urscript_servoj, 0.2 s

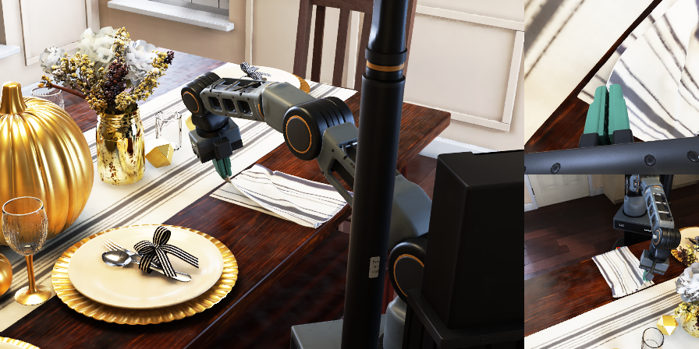R joints -25 58 46 -16 77 18, 643 220 814, 12 -23 -96, 17 -95 25, 2. Torso joints 335. Camera -1000 560 1620, 87 -23 -44, -24 -97 3
servoj([-0.4405, 1.0048, 0.7946, -0.2730, 1.3428, 0.3207])
rq_move(251)
set_torso([0.335])

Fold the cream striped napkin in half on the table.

servoj([-0.4716, 1.0607, 0.7560, -0.2818, 1.3398, 0.3560])
rq_move(254)
